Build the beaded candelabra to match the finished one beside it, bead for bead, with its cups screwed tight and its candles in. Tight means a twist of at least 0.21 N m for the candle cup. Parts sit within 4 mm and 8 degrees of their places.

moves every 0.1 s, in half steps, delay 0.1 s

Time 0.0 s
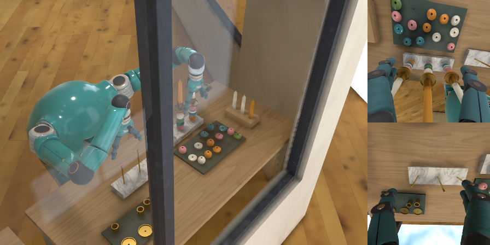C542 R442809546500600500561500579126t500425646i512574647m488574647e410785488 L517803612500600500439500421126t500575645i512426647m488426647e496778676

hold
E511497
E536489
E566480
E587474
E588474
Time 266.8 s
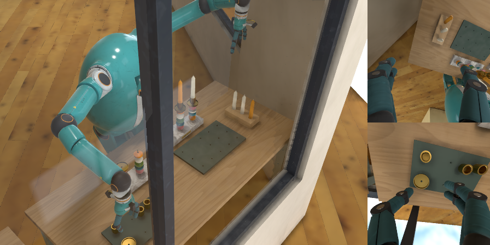C542 R450832466500600501552499585062t500460646i512539647m488539647e396753514 L570765684500600500456500410126t500575645i512426647m488426647e531740738

R500544475498512499500
R500546487498506499500
R501542496
R500536500
R498526499500500500500
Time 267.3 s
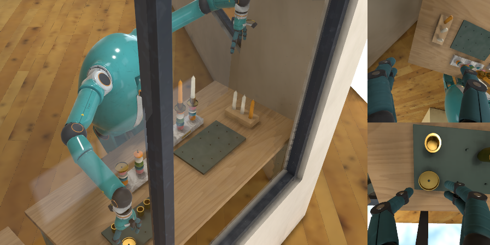C542 R450844460500600500561500579062t500460646i512539647m488539647e403761512 L570765684500600500456500410126t500575645i512426647m488426647e531740738

R499516497
R500508500
R500502500
hold
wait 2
R500504500
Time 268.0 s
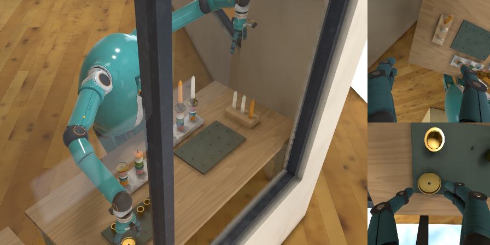C542 R450848459500600500561500579062t500460646i512539647m488539647e404764512 L570765684500600500456500410126t500575645i512426647m488426647e531740738

R500510500
R500512500
R500512500
R499512502
R499512502
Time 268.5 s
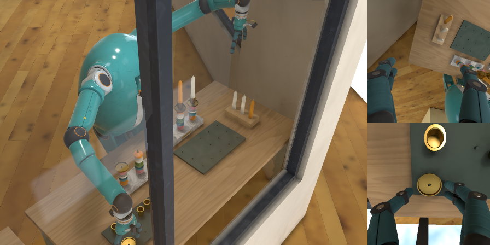C542 R450851460500600500561500579062t500460646i512539647m488539647e404765512 L570765684500600500456500410126t500575645i512426647m488426647e531740738

R499510502
R500510500
R502510501
R502510501
R500510500
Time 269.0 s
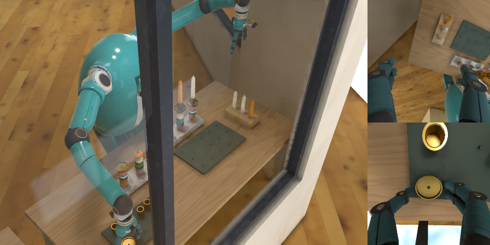C542 R450854460500600500561500579062t500460646i512539647m488539647e405767512 L570765684500600500456500410126t500575645i512426647m488426647e531740738

R500512500
hold
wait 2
Rt500505500i500495500m500495500
hold
Rt500505500i500495500m500495500
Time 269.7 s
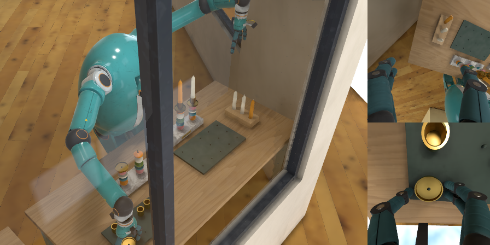C542 R450856460500600500561500579061t500460646i512539647m488539647e405768512 L570765684500600500456500410126t500575645i512426647m488426647e531740738

Rt500505500i500495500m500495500
Rt500505500i500495500m500495500
Rt500500499i500499500m500495500
Rt500502500i500499500m500499500
Rt500506499i500496499m500497499
Rt500510498i500494499m500496499
Rt500511498i500493499m500494499
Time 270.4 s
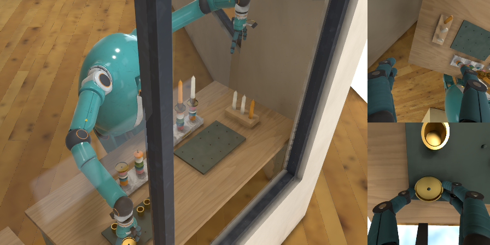C542 R450856460500600500561500579051t500465646i512534647m488533647e405768512 L570765684500600500456500410126t500575645i512426647m488426647e531740738

Ri500492499m500493499
R500498500
R500496500
R500490500
R498484499
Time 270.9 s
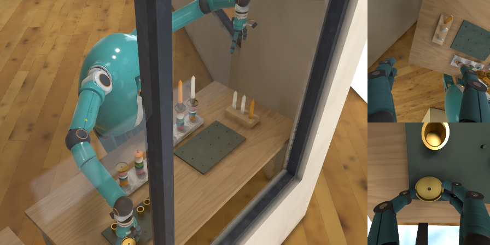C542 R450855460500600500561500579049t500467645i512533647m488532647e405768512 L570765684500600500456500410126t500575645i512426647m488426647e531740738

R498476499
R500468500
R502458501
R504452501
R502450507502496501500
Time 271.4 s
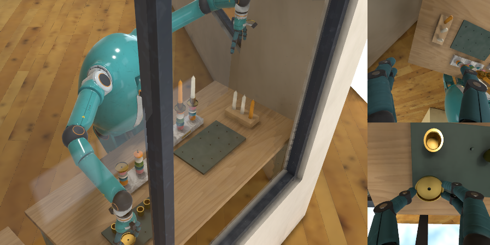C542 R450846460500600500561500579049t500467645i512533647m488532647e403763512 L570765684500600500456500410126t500575645i512426647m488426647e531740738

R501452515502490501500
R504456527500484500500
R507462541500476500500
R508466551500470500500
R509468556500468500500
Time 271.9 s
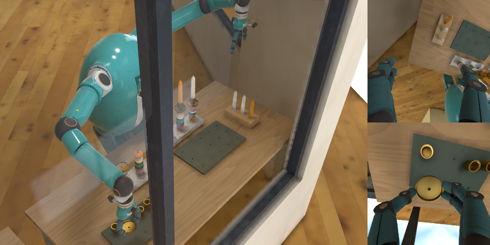C542 R451835467500600500548500587049t500467645i512533647m488532647e398755513 L570765684500600500456500410126t500575645i512426647m488426647e531740738

R511470556502468501500
R511472556502466501500
R511472556502466501500
R511470556501466498500
R510470558501466498500
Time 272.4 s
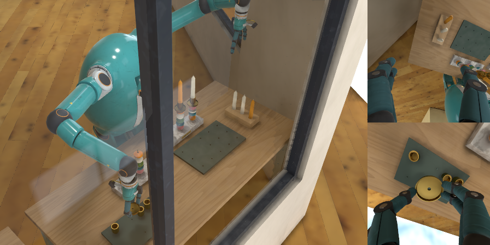C542 R454826483500600500519500598049t500467645i512533647m488532647e391748516 L570765684500600500456500410126t500575645i512426647m488426647e531740738

R510472558502468501500
R512472557502468501500
R511472556502466501500
R512472559500466500500
R512472559500466500500
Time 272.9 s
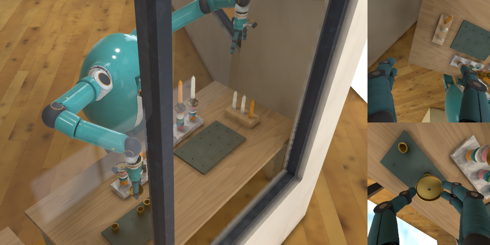C542 R457818499500600500486500599049t500467645i512533647m488532647e387742518 L570765684500600500456500410126t500575645i512426647m488426647e531740738

R510472558502466501500
R507474559502468501500
R502480562502468501500
R497484565500466500500
R492488567500466500500
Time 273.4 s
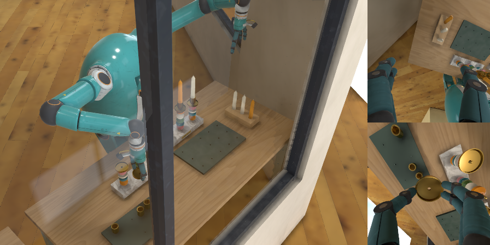C542 R459812516500600500456500590049t500467645i512533647m488532647e386740519 L570765684500600500456500410126t500575645i512426647m488426647e531740738

R490488566503466499500
R489490564502466501500
R490490562500468500500
R490490562500466500500
R490492562502466501500
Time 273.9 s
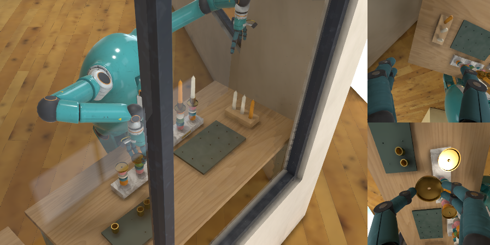C542 R456809534500600500429501571049t500467645i512533647m488532647e384737521 L570765684500600500456500410126t500575645i512426647m488426647e531740738

R490494560502468501500
R492496556502472501500
R492500548502476501500
R495504534502482501500
R497508520500490500500
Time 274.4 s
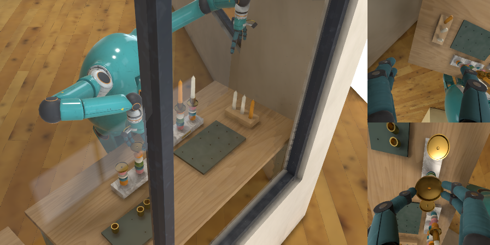C542 R454808548500600500413500549049t500467645i512533647m488532647e385738520 L570765684500600500456500410126t500575645i512426647m488426647e531740738

R499508508500496500500
R501506503
hold
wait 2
R500502500
R500504500
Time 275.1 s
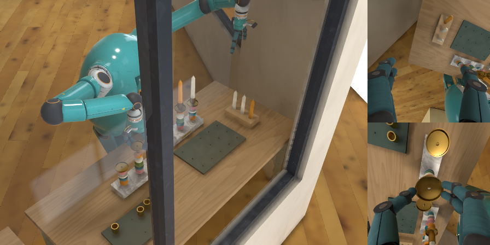C542 R454810550500600500411500546049t500467645i512533647m488532647e387739519 L570765684500600500456500410126t500575645i512426647m488426647e531740738

R499506502e501510496
R499506502
R499506502
R501508503e503512497
R502506501
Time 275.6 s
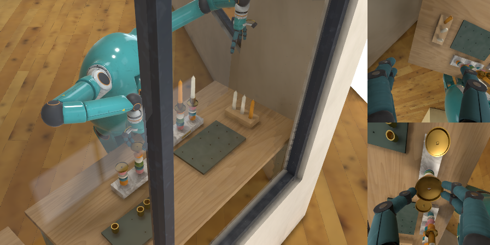C542 R454811551500600500411499547049t500467645i512533647m488532647e387741519 L570765684500600500456500410126t500575645i512426647m488426647e531740738

R500506500
R500502500e499508497
R499508502
R500508500
R500510500e501512496
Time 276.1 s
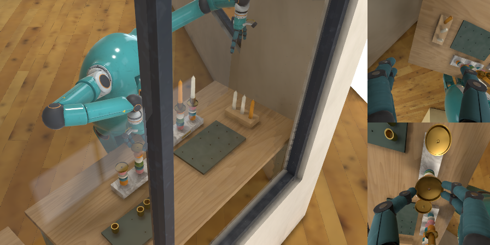C542 R454813551500600500411500547049t500467645i512533647m488532647e388743518 L570764684500600499456500410126t500575645i512426647m488426647e531739739

R500506500
R499504502
R499506502e501512498
R500506500
R500508500
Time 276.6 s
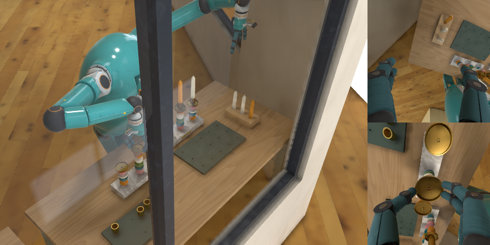C542 R454815551500600500411500547049t500467645i512533647m488532647e388746517 L570765684500600500456500410126t500575645i512426647m488426647e531740738

R501502498
R497506501e499512497
R500506500
R501506498
R500506500
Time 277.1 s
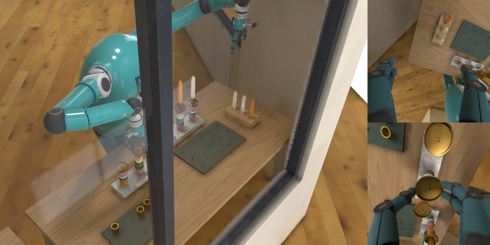C542 R454817551500600501411500546049t500467645i512533647m488532647e388748517 L570765684500600500456500410126t500575645i512426647m488426647e531740738

hold
R500502500
hold
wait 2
Rt500504499i500496499m500497499
Rt500501500i500499500m500499500
